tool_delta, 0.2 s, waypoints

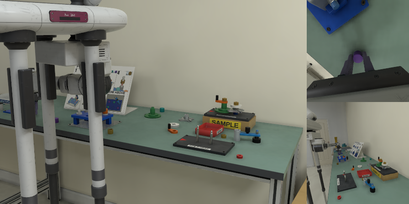R -683 480 1884, 0 100 1, 73 0 68, 27. Base. Camera 500, 0 21 98, 100 -1 0

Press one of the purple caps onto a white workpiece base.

R500500499500500500474 B500500500
